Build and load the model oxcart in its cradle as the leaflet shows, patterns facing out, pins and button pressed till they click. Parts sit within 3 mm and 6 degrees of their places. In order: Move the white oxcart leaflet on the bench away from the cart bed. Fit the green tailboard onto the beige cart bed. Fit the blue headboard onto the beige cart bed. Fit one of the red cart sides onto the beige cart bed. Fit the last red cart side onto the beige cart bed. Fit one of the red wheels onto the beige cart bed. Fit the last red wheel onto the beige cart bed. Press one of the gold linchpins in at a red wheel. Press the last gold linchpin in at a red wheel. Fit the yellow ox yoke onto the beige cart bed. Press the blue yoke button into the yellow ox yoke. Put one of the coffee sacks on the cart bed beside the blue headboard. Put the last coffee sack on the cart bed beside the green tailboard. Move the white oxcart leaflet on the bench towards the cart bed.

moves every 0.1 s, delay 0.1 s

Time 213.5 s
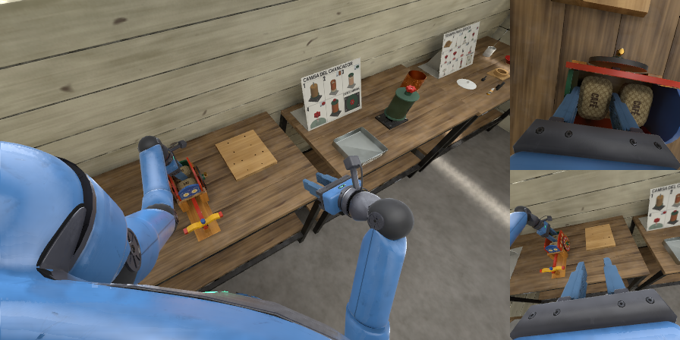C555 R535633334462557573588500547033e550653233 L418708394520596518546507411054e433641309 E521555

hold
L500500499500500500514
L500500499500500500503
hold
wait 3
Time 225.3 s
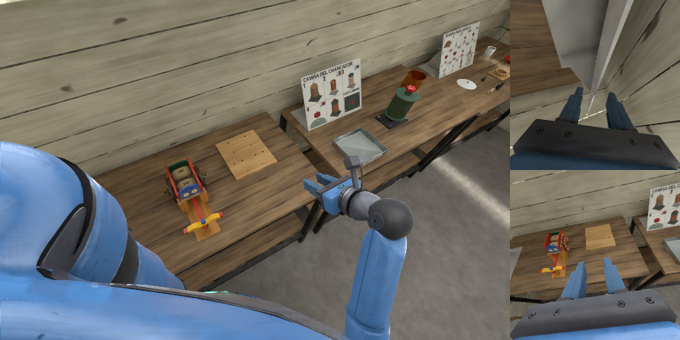C555 R535633334462557573588500547033e550653233 L334669314435569532426451454044e443654267 E521555

L494509501
L496505500
hold
L500500500
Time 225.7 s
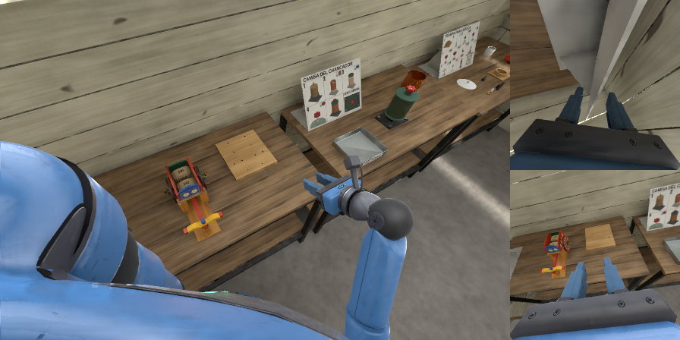C555 R535633334462557573588500547033e550653233 L331672315435569532426451454044e441654268 E521555

L501500500500500500460
L501500500500500500460
L500500500500500500460
hold
L500499500500500500460
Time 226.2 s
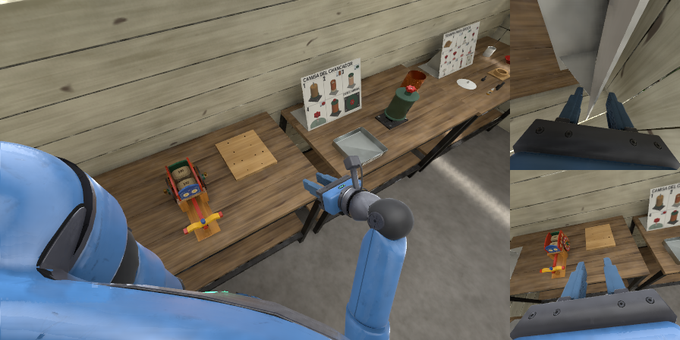C555 R535633334462557573588500547033e550653233 L332673315435569532426451454041e441654268 E521555

hold
hold
L500500500
hold
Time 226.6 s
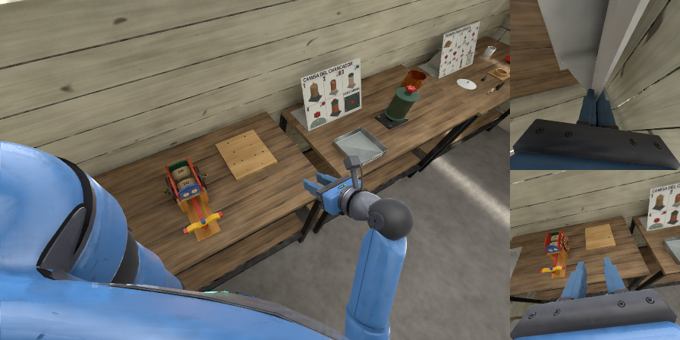C555 R535633334462557573588500547033e550653233 L332672315435569532426451454007e441654268 E521555

hold
L500495500
L501490502500499500500
L506488507500496501500
L513489513500493501500
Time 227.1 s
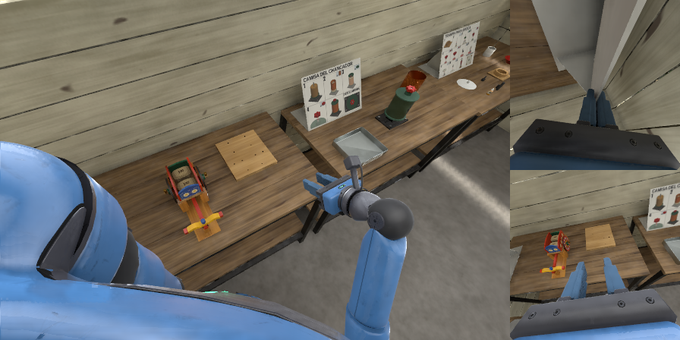C555 R535633334462557573588500547033e550653233 L332670316434569531426451453007e441653268 E521555

L519491519500490500500
L521492522500487500500
L521495523500486500500
L519497524500485500500
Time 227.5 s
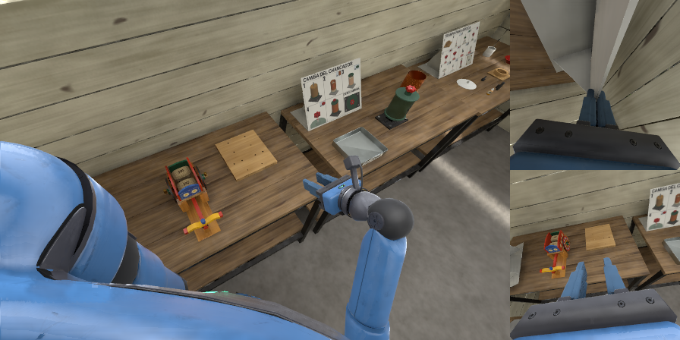C555 R535633334462557573588500547033e550653233 L340667324430569519436451441007e443654269 E521555

L518499524500483500500
L517499523500481500500
L515499522500478500500
L512499521500475500500
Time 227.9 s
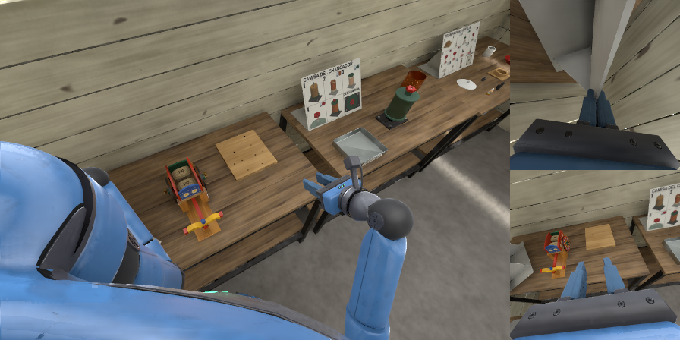C555 R535633334462557573588500547033e550653233 L349667334427569499455451426007e440653275 E521555

L507499518501473500500
L502498514501472500500
L496498508500471500500
L491499503500471500500
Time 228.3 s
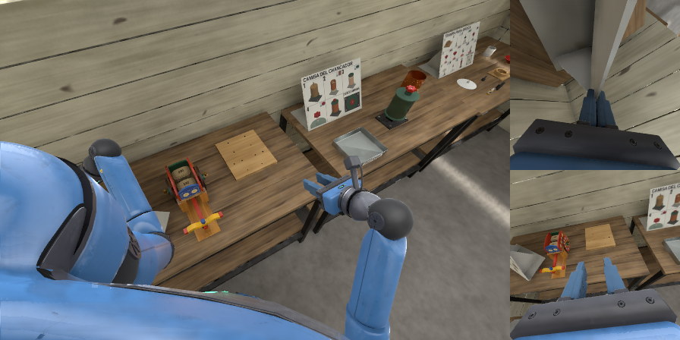C555 R535633334462557573588500547033e550653232 L351666341434569469490451413006e432648292 E521555

L487500499500472500500
L485501496500474500500
L486503494501477500500
L488505495501482500500
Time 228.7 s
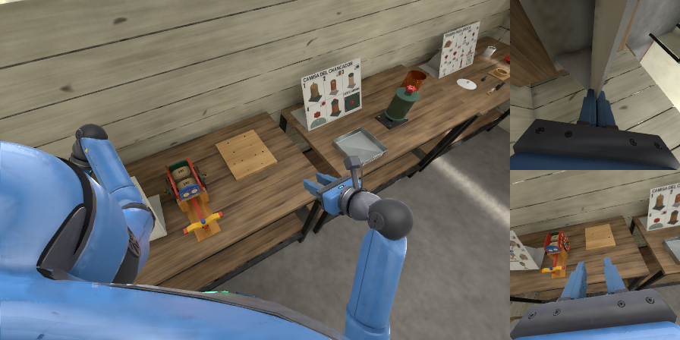C555 R535633334462557573588500547033e550653232 L345667341453568444528451417006e420637307 E521555

L493507496500489499500
L497507497501494499500
L499509498
L500509499
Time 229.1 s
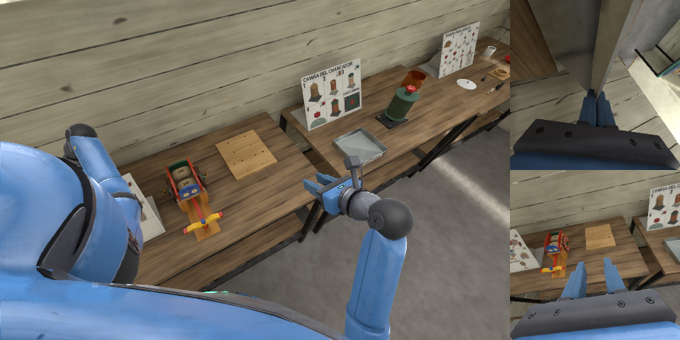C555 R535633334462557573588500547033e550653232 L342670340463569438540451422006e412631313 E521555

hold
L500502500
hold
hold
L500499500
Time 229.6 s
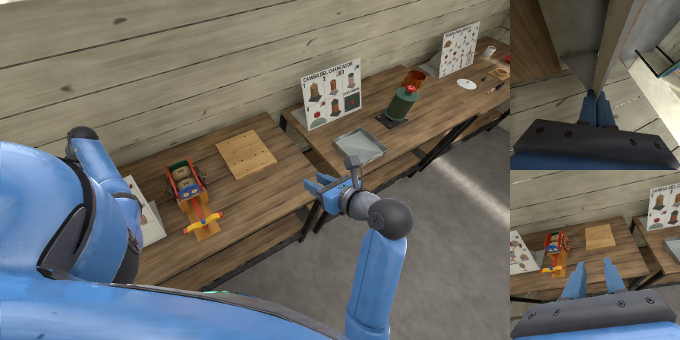C555 R535633334462557573588500547033e550653233 L342672340463569438540452422006e412631313 E521555

hold
hold
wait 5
L500499500500500500530
hold
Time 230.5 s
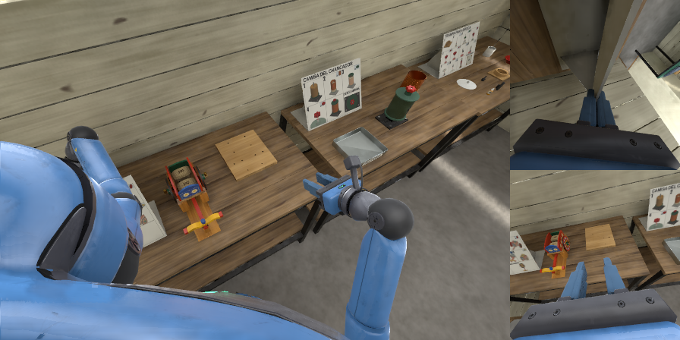C555 R535633334462557573588500547033e550653233 L342672339463569438540451422006e412631312 E521555

hold
hold
hold
hold
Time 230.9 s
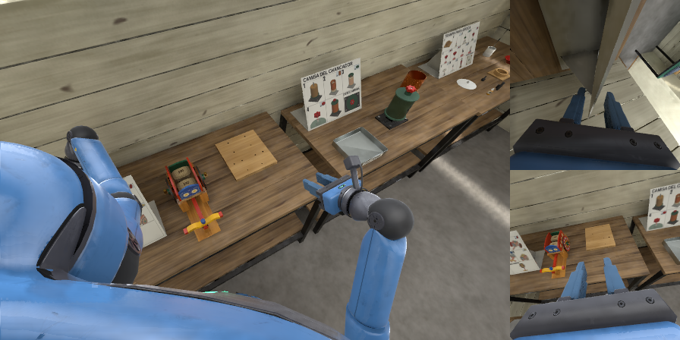C555 R535633334462557573588500547033e550653233 L342672340463569438540452422036e412631312 E521555

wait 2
L501494504499501501500
L501486509498502503500
L502481514498502504500
L503479514498502504500
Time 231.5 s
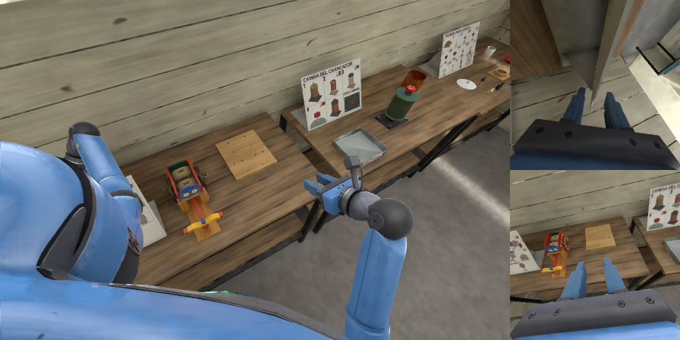C555 R535633334462557573588500547033e550653233 L342668342459567438540451422036e413630314 E521555

L502481512501501504500
L501485508506498504500
L502492502514494504500
L503498496521491504500
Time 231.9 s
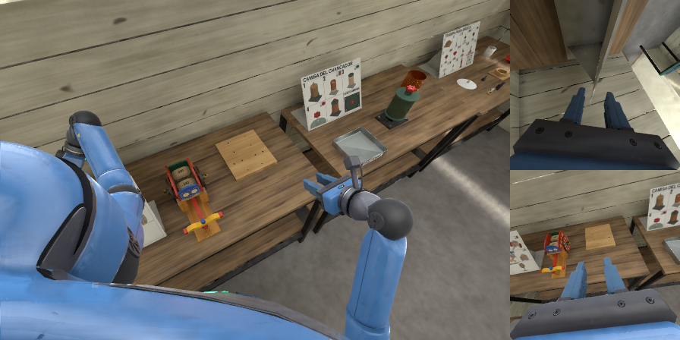C555 R535633334462557573588500547033e550653232 L343661347456568441544459420036e414629316 E521555

L502501494524488504500
L502501494525486504500
L502500495526485504500
L503500496526485503500
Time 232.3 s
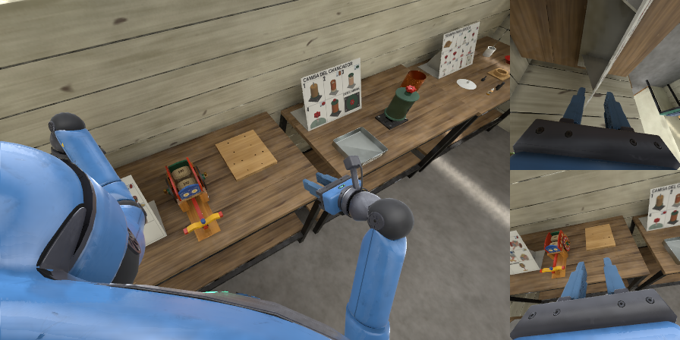C555 R535633334462557573588500547033e550653233 L344661345461584462560492421036e415635309 E521555

L502500496525484503500
L502499495525484502500
L502499495525484501500
L501499496525483501500
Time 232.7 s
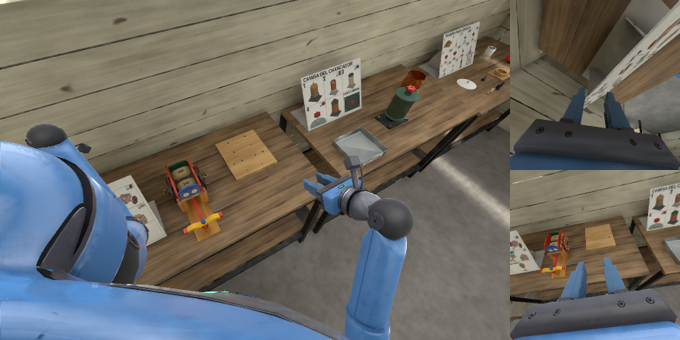C555 R535633334462557573588500547033e550653232 L345661343465593489577522441036e416640299 E521555

L501498496525483500500
L501498496524484499500
L501498496524484498500
L501497496525483498500
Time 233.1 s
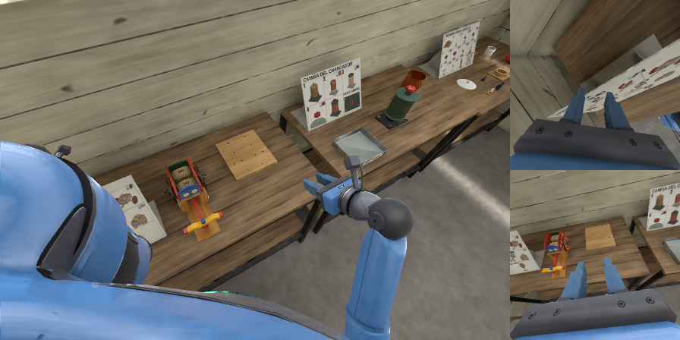C555 R535633334462557573588500547033e550653233 L346660341465593515589537475036e419645290 E521555

L501496496525483498500
L501496496525484497500
L501496496525485496500
L501496496525485495500
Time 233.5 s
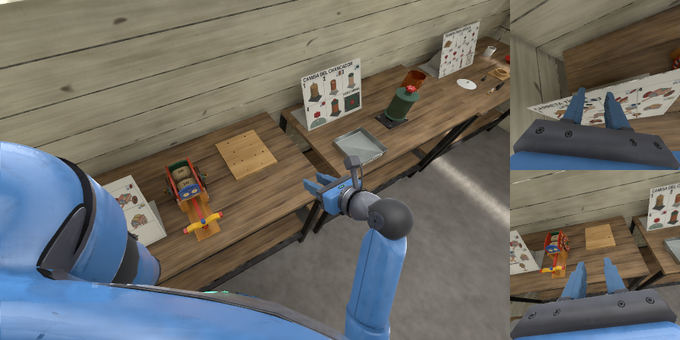C555 R535633334462557573588500547033e550653233 L346658340463584541593535513036e425649280 E521555

L501496495525485495500
L501496495525486494500
L501496496523488494500
L500496496519490495500
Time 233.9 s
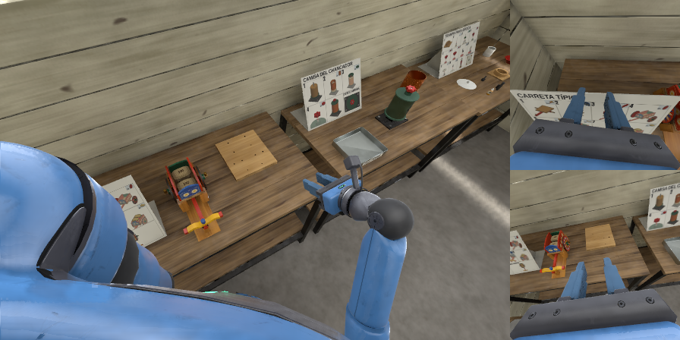C555 R535633334462557573588500547033e550653233 L347657338459568561589515543036e434652272 E521555

L500497497514492496500
L500498498510495498500
L500499499505498499500
hold
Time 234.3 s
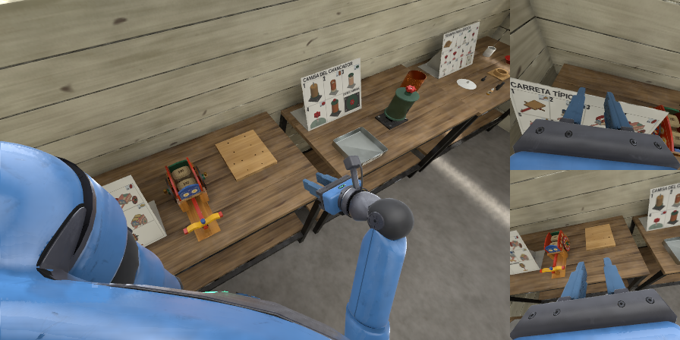C555 R535633334462557573588500547033e550653233 L347655336456557569584500554036e440653268 E521555

L500500500500500500500
hold
hold
hold
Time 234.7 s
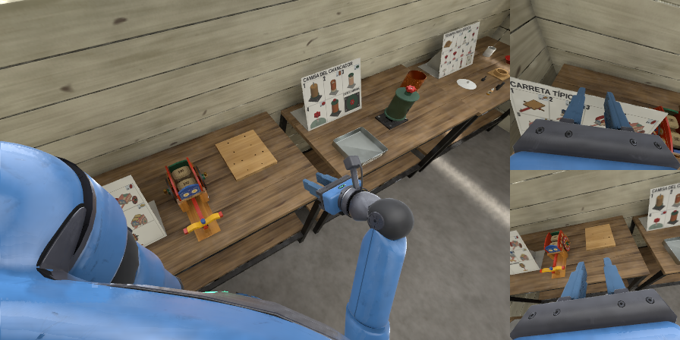C555 R535633334462557573588500547033e550653233 L347655336456557569584500554036e440653268 E521555

hold
hold
hold
hold
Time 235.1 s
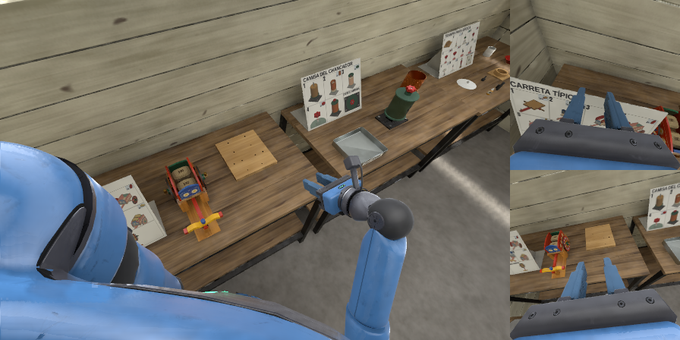C555 R535633334462557573588500547033e550653233 L347655336456557569584500554036e440653268 E521555

done
